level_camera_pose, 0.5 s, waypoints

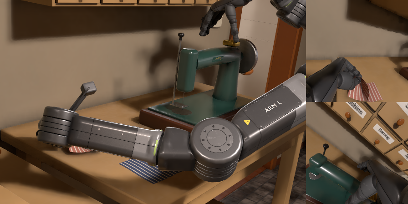R 219 173 1319, 0 100 0, -78 0 63, 96, tips 15 -12 123, 21 106 124, 4 106 125, -13 107 122, -28 104 102. L -155 403 992, 37 63 68, 78 18 -60, 0, tips 14 -43 124, 22 -50 126, 4 -48 126, -12 -47 122, -28 -49 109. Camera 445, 3 29 96, 100 -10 0
R555543580500600500422500563096t500500500i500500500m500500500r500500500l500500500 L461601498537563568578518440000t500500500i500500500m500500500r500500500l500500500

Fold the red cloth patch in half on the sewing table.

L460602497536563569579520441000t503484493i498510495m501507496r500499500
